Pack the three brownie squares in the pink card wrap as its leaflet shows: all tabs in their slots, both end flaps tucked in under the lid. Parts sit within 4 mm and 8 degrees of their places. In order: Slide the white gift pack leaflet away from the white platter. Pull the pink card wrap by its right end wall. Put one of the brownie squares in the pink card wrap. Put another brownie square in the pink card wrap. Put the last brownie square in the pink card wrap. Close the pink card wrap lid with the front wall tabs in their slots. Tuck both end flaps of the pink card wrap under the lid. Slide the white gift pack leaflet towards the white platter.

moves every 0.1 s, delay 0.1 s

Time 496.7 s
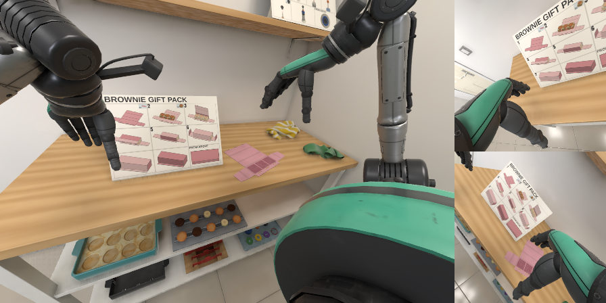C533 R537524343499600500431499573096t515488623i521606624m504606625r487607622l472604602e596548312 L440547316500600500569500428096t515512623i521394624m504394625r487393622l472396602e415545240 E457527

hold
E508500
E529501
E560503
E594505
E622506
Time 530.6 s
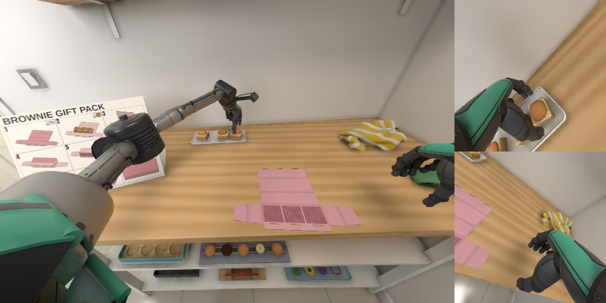C538 R601572308500600500514500599069t515505624i521588626m504588625r488589622l473588610e622526202 L503586412500600500477500403071t515496624i523411625m506410625r490460566l478461560e446543321 E528530

L500518500
L499515500
L500509500
L500503500
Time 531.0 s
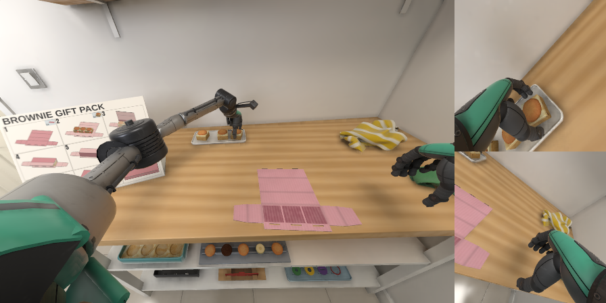C538 R601572308500600500514500599069t515505624i521588626m504588625r488589622l473588610e622526202 L503594413500600500476500403071t515496624i523411625m506410625r490460566l478461560e447545321 E528530

hold
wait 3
L499500499
hold
hold
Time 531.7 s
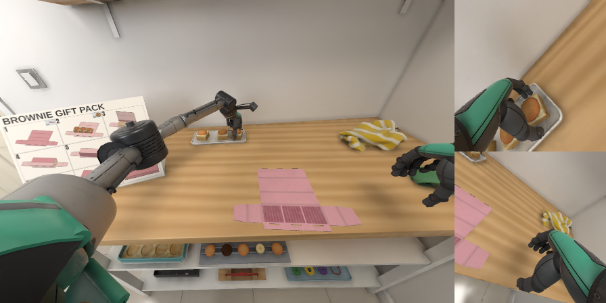C538 R601572308500600500514500599069t515505624i521588626m504588625r488589622l473588610e622526202 L503594413501600500476500403071t515496624i523411625m506410625r490460566l478461560e446546321 E528530

hold
R507491496 Lt500496500i500504500m500503500
R516482491 Lt500490500i500510500m500508500
R526474486 Lt500487500i500513500m500512500
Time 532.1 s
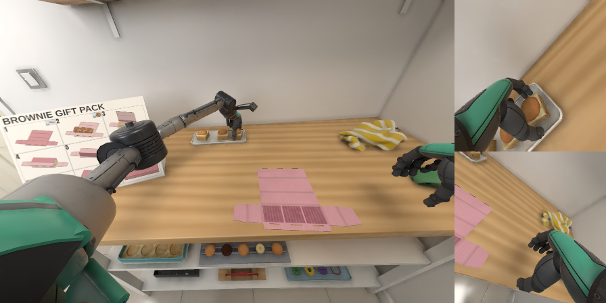C538 R603569306500600500514500599069t515505624i521588626m504588625r488589622l473588610e622526199 L503594413501600500476500403068t515495624i523413625m506411625r490460566l478461560e446545321 E528530

R531469484 L500497500t500489500i500507500m500512500
R533466483 L500490500t500496500i500505500m500505500e499493501
R532467483 L500480500t500501500i500501500m500500499
R526472486 L500472499500499500500t500494500i500504500m500502499r500500499l501500499
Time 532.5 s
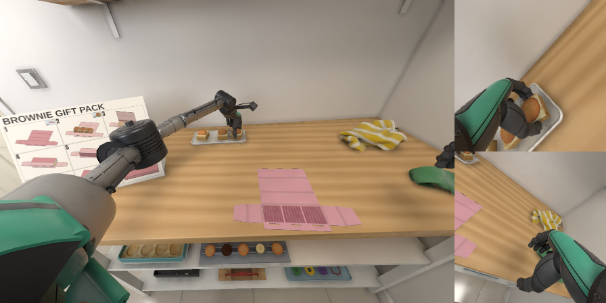C538 R616556300500600500515500599069t515505624i521588626m504588625r488589622l473588610e622526193 L503591413500600500476500403050t515486624i523422625m506421626r490460566l478461560e446543321 E528530

R519480489 L502468495500499500500t501486499i500506500m500505499r500500497l501500497
R510489494 L508471483500498500500t501482497i499508499m500508498
R503496498 L514477470500497500500r500500497
L519488460t501483497i499511498m500510498r500500497l501500497
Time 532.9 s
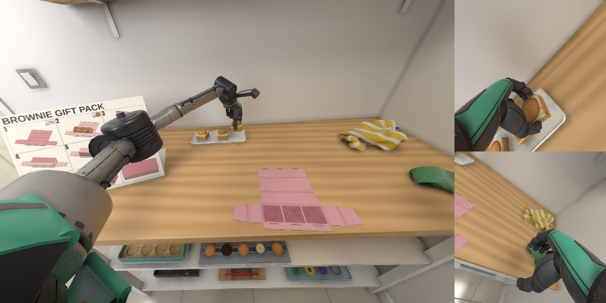C538 R623549296500600500515500599069t515505624i521588626m504588625r488589622l473588610e622525191 L506579408501600500479500402047t515484624i524422625m506422625r490460563l479461557e442539321 E528530

L521498455500498500500e485498498
L522503452499498500500r500500497
L523503451499498500500t501482497r500500497l500500498
L523504451499498500500
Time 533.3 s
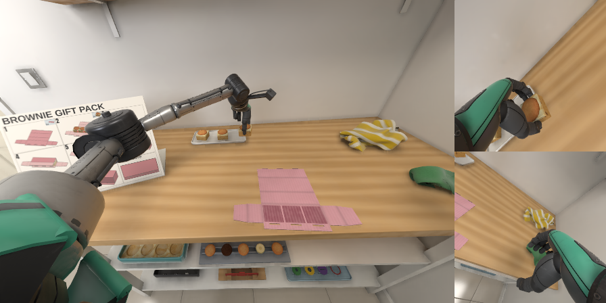C538 R623549296500600500515500599069t515505624i521588626m504588625r488589622l473588610e622525191 L515578388501600501482501402047t515485624i524423625m506423625r490460560l480461555e437539320 E528530

L523504452499498500500r500499497l500500498
L523504452499498500500
L523504451499498501500e512500502
L522504452499498501500r499499499l500499499e514499502
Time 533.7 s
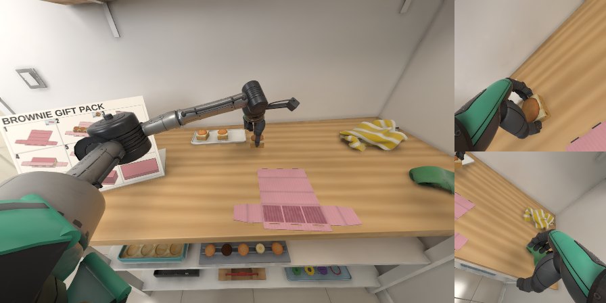C538 R623549296500600500515500599069t515505624i521588626m504588625r488589622l473588610e622525191 L525579368501600501485501401047t515485624i524423625m506423625r491460557l479461553e439540321 E528530

L523503452499498500500e517500502
L523504451500498500500e521502501
L523504451500498500500r500498499l500499499e525503501
L523503452499498500500e527503500
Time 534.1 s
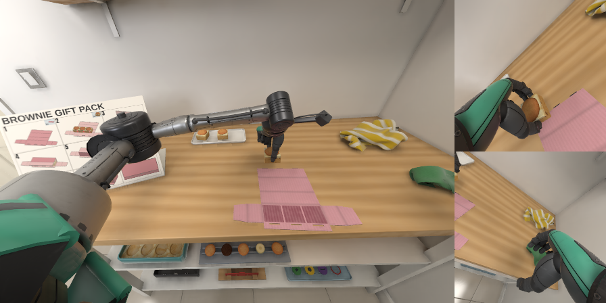C538 R623549296500600500515500599069t515505624i521588626m504588625r488589622l473588610e622525191 L535581348501600501488501401047t515485624i524423625m506423625r490459557l479460552e448541321 E528530

L522503452499498500500e530503499
L522502452500498500500e533503497
L522503452500498501500e536505495
L522503453499498500500e536497494
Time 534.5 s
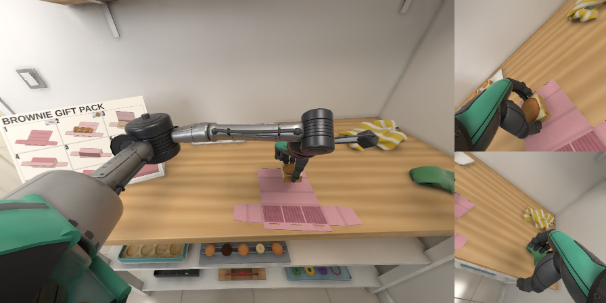C538 R623549296500600500515500599069t515505624i521588626m504588625r488589622l473588610e622525191 L543583330501600501491501400047t515485624i524423625m506423625r490457556l478459551e458542321 E528530

L521503456499498500500e535483493
L517502463e530476493
R500499500 L513501472500499500500e523477493
L507500485e513486495
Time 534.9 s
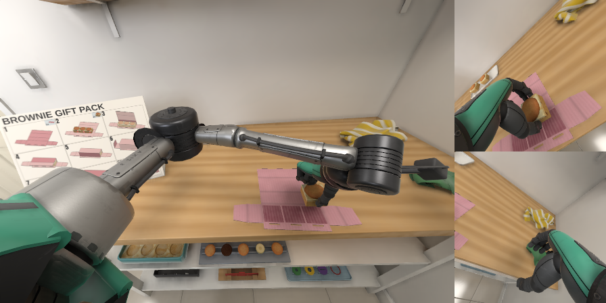C538 R623549296500600500515500599069t515505624i521588626m504588625r488589622l473588610e621525191 L553584310500600500494500400047t515485624i524423625m506423625r490457556l478459551e474535318 E528530

Le504494498
L499500500
hold
L499501500
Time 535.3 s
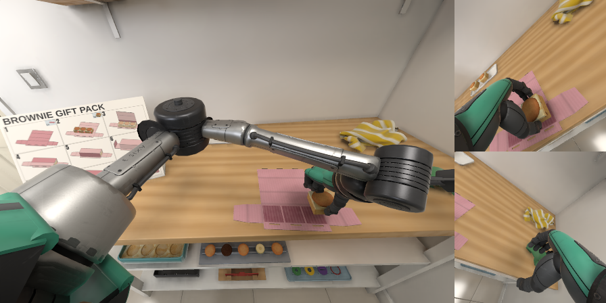C538 R623549296500600500515500599069t515505624i521588626m504588625r488589622l473588610e622525191 L554585308500600500495500400047t515485624i524423625m506423625r490457556l478459551e476533317 E528530

L497507499e498496501
L495514498e497493501
L496518499e499498500
L498519500
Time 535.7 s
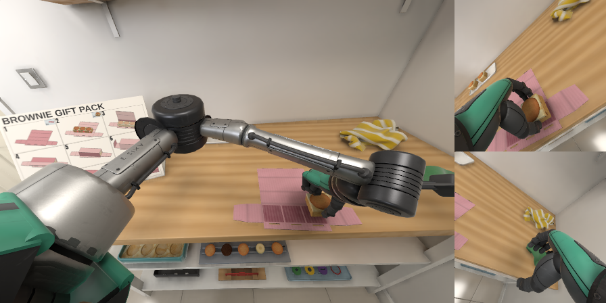C538 R623549296500600500515500599069t515505624i521588626m504588625r488589622l473588610e622525191 L553588307500600500495500400047t515485624i524423625m506423625r490457556l478459551e475532318 E528530

L499517499
L500512499
L500505500
hold
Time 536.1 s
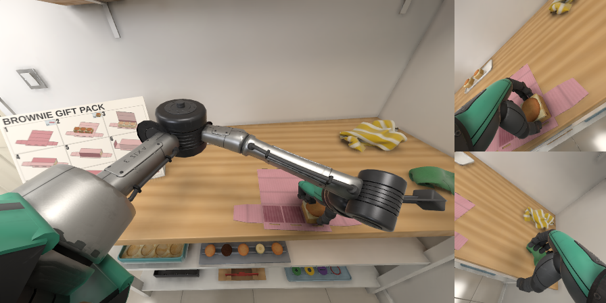C538 R623549296500600500515500599069t515505624i521588626m504588625r488589622l473588610e622525191 L553595307500600500495500400047t515485624i524423625m506423625r490457556l478459551e475535318 E528530

L499502500
hold
Lt501486498i499507499m500507499l500499500
Lt500495500i500502500m500502500l500499500
Lt500501500i500499500m500499500l500501500
Lt500501500i500499500l500501500
Lt500502500i500498500m500498500
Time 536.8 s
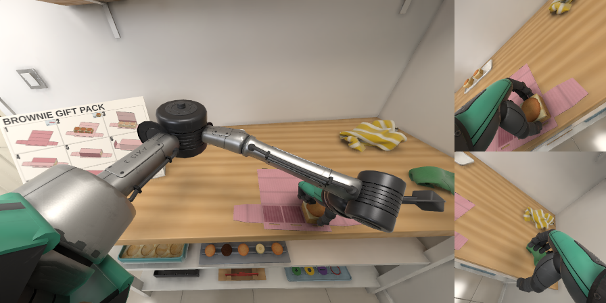C538 R623549296500600500515500599069t515505624i521588626m504588625r488589622l473588610e622525192 L553595307500600500495500400050t515487624i524422625m507421625r490457556l478459551e475535318 E528530

Lt500502500i500498500m500498500
Lt500505500i500494500m500494500r500501501l501500501
Lt500509500i500490500m500490500r500501502l501502503
Lr500502506l501501505
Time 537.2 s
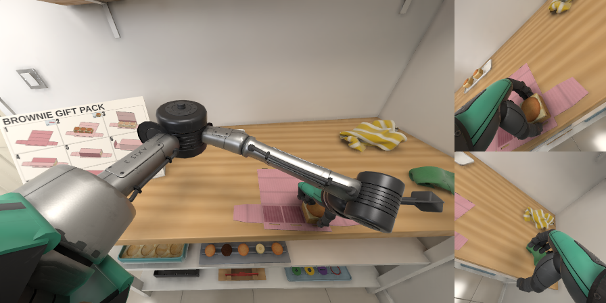C538 R623549296500600500515500599069t515505624i521588626m504588625r488589622l473588610e622525191 L553596307500600500495500400061t515491624i524416625m507416625r490458557l478460552e475535318 E528530

Lt500505500r500501504
Ll500500502
Lr500502503l500500502
L500498500r500502503
L500490500r500501503
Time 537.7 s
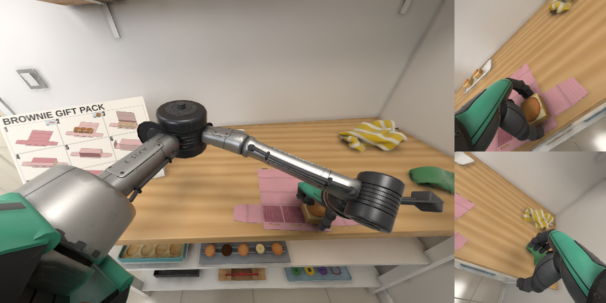C538 R623549296500600500515500599069t515505624i521588626m504588625r488589622l473588610e622525191 L553596307500600500495500400071t515496624i524411625m507411625r490460562l478461556e475535318 E528530

L500479500l501500502
L499470500r500499501
L498466504r500499501e495482501
L490470517r500499501l500500501
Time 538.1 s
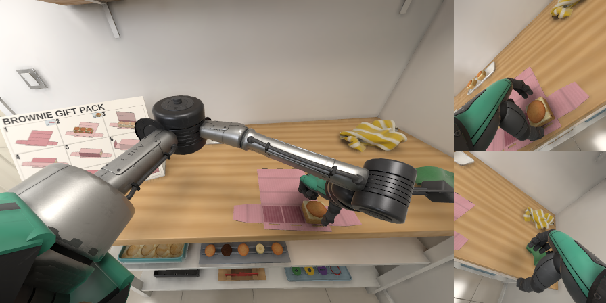C538 R623549296500600500515500599069t515505624i521588626m504588625r488589622l473588610e622525192 L553586308500600500495500400071t515496624i524411625m507411625r490460565l479461558e474530318 E528530

L481477531500499500500
L474488542r500500501
L471498546500499500500
L470502547e459501505
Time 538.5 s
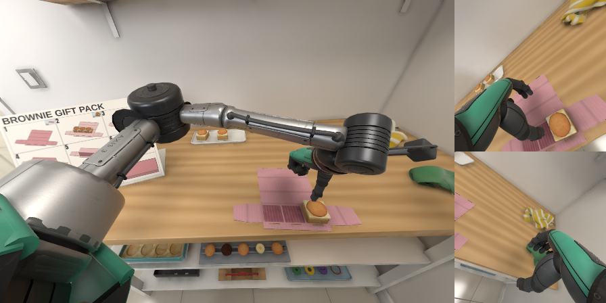C538 R623549296500600500515500599069t515505624i521588626m504588625r488589622l473588610e622525191 L544578321501600500496500400071t515496624i524411625m507411625r490460566l479461559e459527321 E528530

L470503547500499501500e463499502
L470502547500498501500
L470502547
L470503547
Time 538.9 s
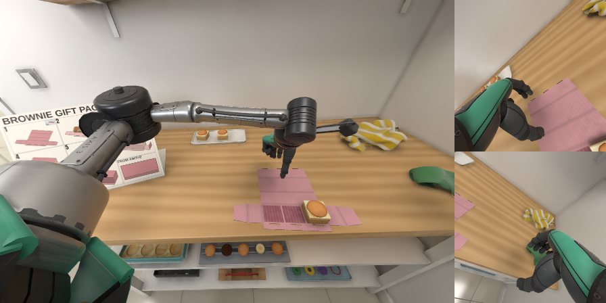C538 R623549296500600500515500599069t515505624i521588626m504588625r488589622l473588610e622525191 L531579341500600500497500400071t515496624i524411625m507411625r490460566l479461559e443528321 E528530

L470503548501499500500
L470503547e476501496
L471502547500499500500e480500496
L471502547500498500500e483502496
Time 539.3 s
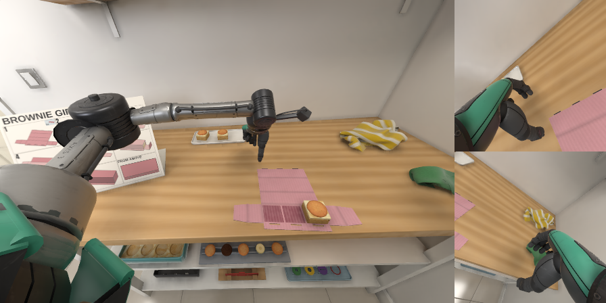C538 R623549296500600500515500599069t515505624i521588626m504588625r488589622l473588610e622525191 L518580361500600500498500400071t515496624i524411625m507411625r490460566l479461559e433529319 E528530

L470502547e485503496
L470503546e489503497
L470503546501499500500
L470502547
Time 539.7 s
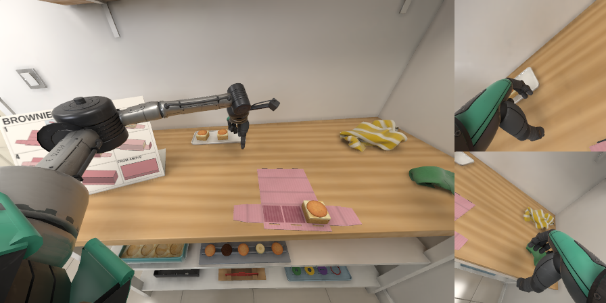C538 R623549296500600500515500599069t515505624i521588626m504588625r488589622l473588610e622525191 L505582382500600499500499400071t515496624i524411625m507411625r490460566l479461559e428531318 E528530

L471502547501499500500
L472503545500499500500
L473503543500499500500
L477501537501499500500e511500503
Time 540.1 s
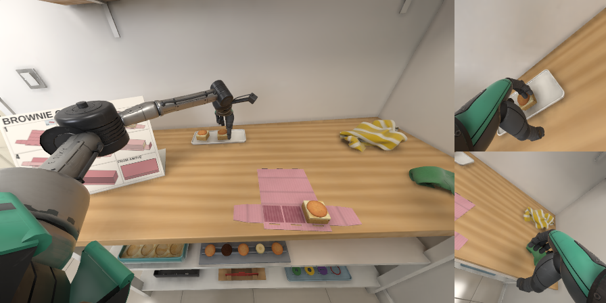C538 R623549296500600500515500599069t515505624i521588626m504588625r488589622l473588610e622525191 L492583401500600499501499400071t515496624i524411625m507411625r490460566l479461559e431533319 E528530

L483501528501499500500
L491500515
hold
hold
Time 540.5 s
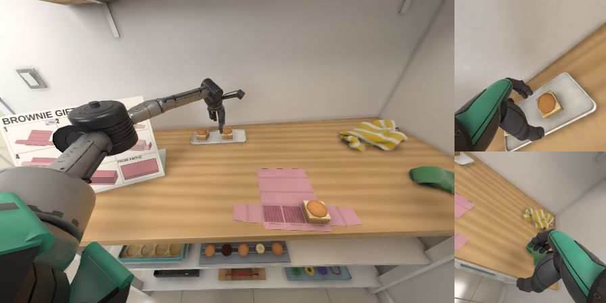C538 R623549296500600500515500599069t515505624i521588626m504588625r488589622l473588610e622525191 L485584411500600499502499400071t515496624i524411625m507411625r490460566l479461559e434533320 E528530

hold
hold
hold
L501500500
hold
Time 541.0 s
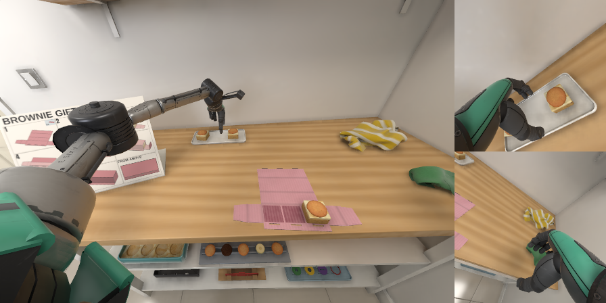C538 R623549296500600500515500599069t515505624i521588626m504588625r488589622l473588610e622525191 L485583411500600500502500400071t515496624i524411625m507411625r490460566l479461559e434533320 E528530

hold
hold
L510500502500501500500
L521500504501502500500
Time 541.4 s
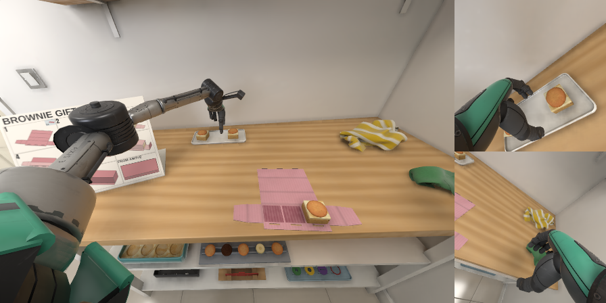C538 R623549296500600500515500599069t515505624i521588626m504588625r488589622l473588610e622525192 L487584412500600500502500400071t515496624i524411625m507411625r490460566l479461559e435533320 E528530

L529501505501502500500
L530503505500503500500
L522511504
L511519502501501500500
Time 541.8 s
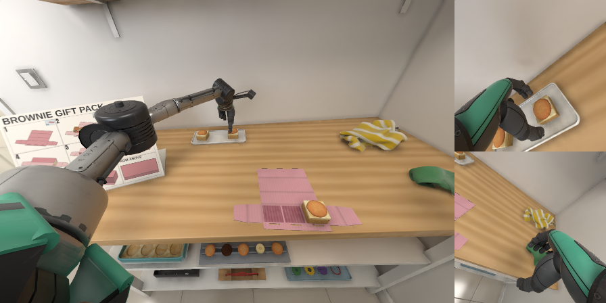C538 R623549296500600500515500599069t515505624i521588626m504588625r488589622l473588610e621525191 L498586414500600499498499400071t515496624i524411625m507411625r490460566l479461559e446535322 E528530

L503522501
L500519500
L500512500
hold
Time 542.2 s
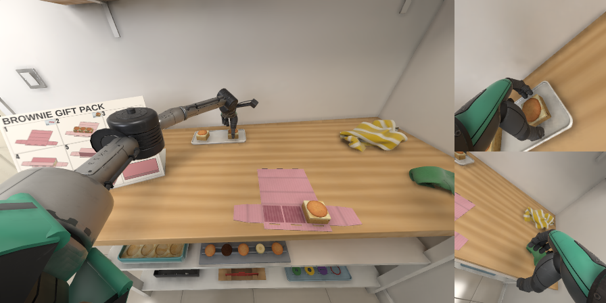C538 R623549296500600500515500599069t515505624i521588626m504588625r488589622l473588610e622525191 L499593414500600500498500400071t515496624i524411625m507411625r490460566l479461559e448538322 E528530

hold
hold
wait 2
L499499499
hold
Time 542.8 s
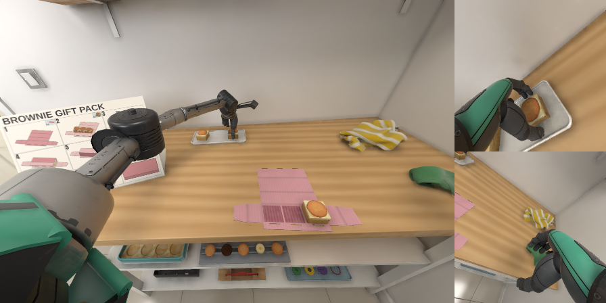C538 R623549296500600500515500599069t515505624i521588626m504588625r488589622l473588610e622525191 L499594414500600500498500400071t515496624i524411625m507411625r490460566l479461559e447539322 E528530

hold
hold
Lt500494500i500506500m500506500
Lt500489500i500512500m500511500
Lt500488500i500512500m500512500
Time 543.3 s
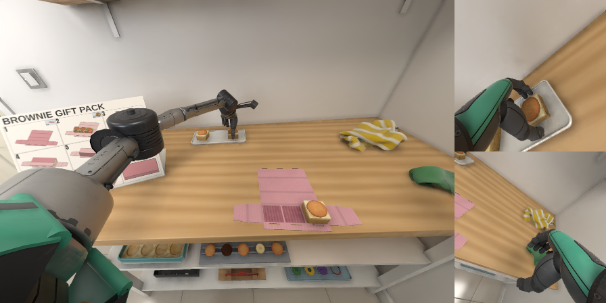C538 R623549296500600500515500599069t515505624i521588626m504588625r488589622l473588610e622525191 L499594414500600501498501400065t515494624i524414625m507413625r490460566l479461559e447539322 E528530

Lt500499500i500501500m500503500
Lt500495500i500502500m500502500r500500499
L500500500t501489499i499505500m500504500r500500497l500500498
Lt501482497i499510499m499508498l501500497
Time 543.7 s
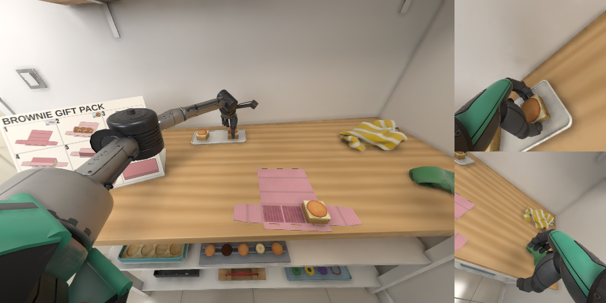C538 R623549296500600500515500599069t515505624i521588626m504588625r488589622l473588610e622525191 L499594414500600501498501400051t515487625i524420625m507421625r490460566l479461559e447539322 E528530

Lr500500497
Lt501483497i499510498m499510498r500500497l501499498
Lr500500497l500500498
L499494500r500500497l500500498
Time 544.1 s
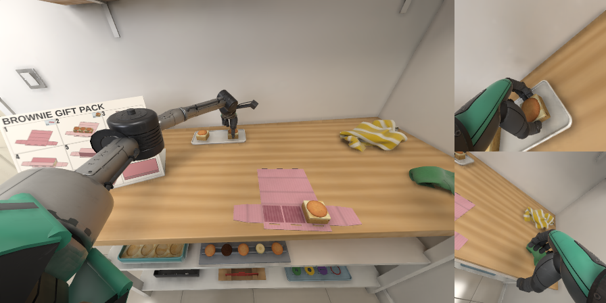C538 R623549296500600500515500599069t515505624i521588626m504588625r488589622l473588610e622525191 L499594414500600501498501400047t515484624i523423625m506423625r491460561l479460556e447539322 E528530

L499484500r500500497l500500498
L500473499e498486500
L501466497t500482497i500509499m500508498r500499498l500499498
L505468486
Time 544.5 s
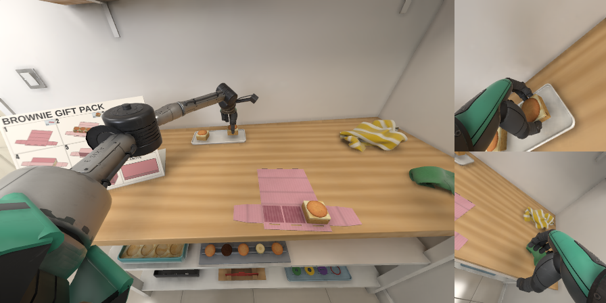C538 R623549296500600500515500599069t515505624i521588626m504588625r488589622l473588610e622525191 L499584414500600501498501400047t515485624i523423625m506423625r491460559l479460553e446534322 E528530

L512476469
L516486457r499499499l500499498
L518496450499501500500
L518502447499501500500e482496497
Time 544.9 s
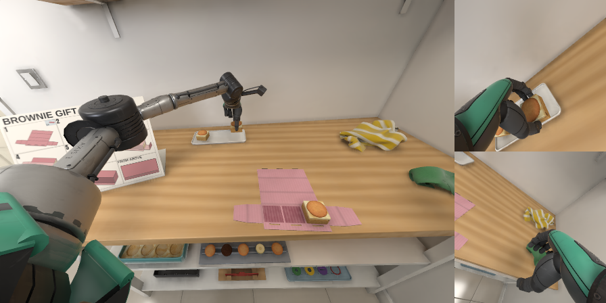C538 R623549296500600500515500599069t515505624i521588626m504588625r488589622l473588610e622525191 L506578398500600501498501400047t515484624i524423625m506422625r490459557l478459551e437531320 E528530

L519504447r500499499e487495497
L519504447e492497498
L520503446e497498499
L519504446499501500500e501499500
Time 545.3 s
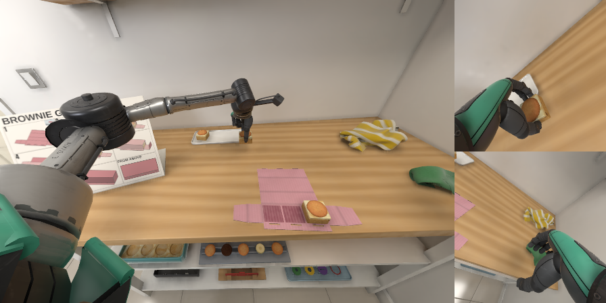C538 R623549296500600500515500599069t515505624i521588626m504588625r488589622l473588610e622525191 L513579378500600501497501400047t515484624i524423625m506422625r490458556l478458551e433529319 E528530

L520503447e505498501
L519504447e509499502
L519504446e513500503
Re499497498 L520504446e517499503
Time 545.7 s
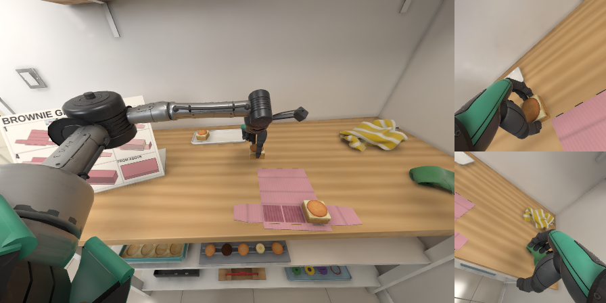C538 R623549296500600500515500599069t515505624i521588626m504588625r488589622l473588610e622525191 L522580352500600501497501400047t515484624i524423625m506422625r490458556l478458551e436528320 E528530

L520504446499501500500e521499503
L520503446e524500503
L519504446e529500502
L519504448e532499501
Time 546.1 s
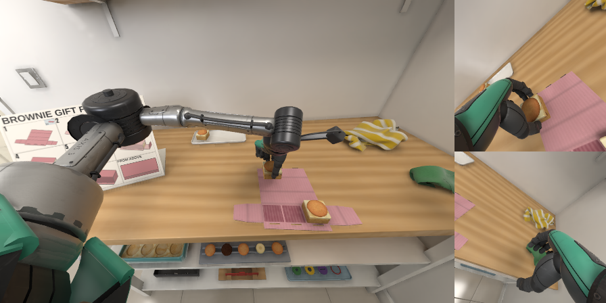C538 R623549296500600500515500599069t515505624i521588626m504588625r488589622l473588610e622524191 L531582330500600501496501400047t515484624i524423625m506422625r490458556l478458551e446529321 E528530

L519503449e536499499
L517503454
L514502462499501500500e528499497
L508502475e518494497
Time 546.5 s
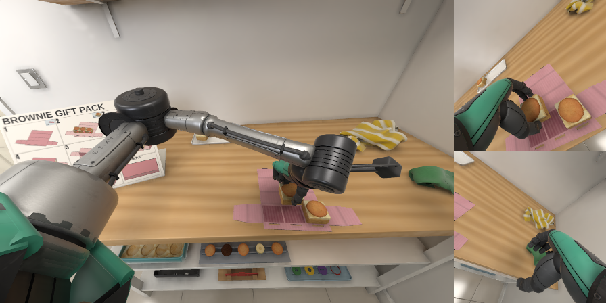C538 R623549296500600500515500599069t515505624i521588626m504588625r488589622l473588610e621524191 L538584311500600501495501400047t515484624i524423625m506422625r490458556l478458551e460529321 E528530

L503500489
hold
hold
hold
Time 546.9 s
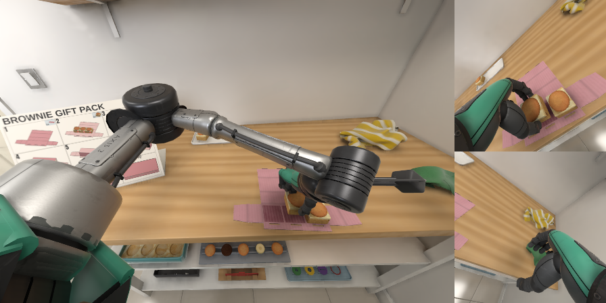C538 R623549296500600500515500599069t515505624i521588626m504588625r488589622l473588610e622524191 L539584308500600500495500400047t515484624i524423625m506422625r490458556l478458551e462527320 E528530

L500508500
L501517500
L500521501
L500519501500499500500
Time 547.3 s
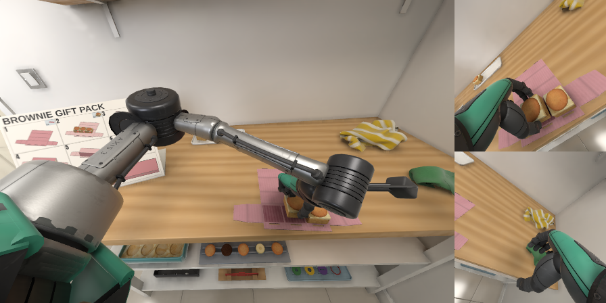C538 R623549296500600500515500599069t515505624i521588626m504588625r488589622l473588610e621524191 L539590308500600500495500400047t515484624i524423625m506422625r490458556l478458551e463530321 E528530

L500515500
L500512499
hold
L499502500
